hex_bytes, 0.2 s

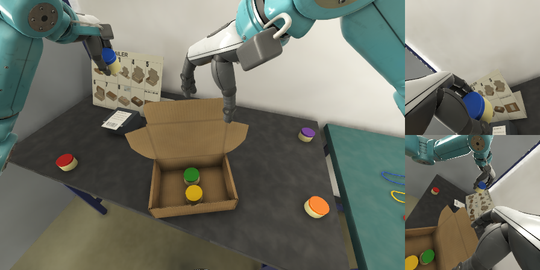R 9 175 253, -4 100 7, -70 -8 71, 85, tips 15 -4 124, 21 96 126, 4 97 125. L -248 171 434, -6 93 35, 18 36 -92, 48, tips 15 -13 125, 21 -76 126, 4 -76 125. Base. Head 4 46. Camera 1375, 0 72 69, 100 0 0

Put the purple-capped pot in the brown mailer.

5C277D7E47DB7C79821D6800800800800800800800800800800800800800800800A6F800800800800800800800800800800800800800800
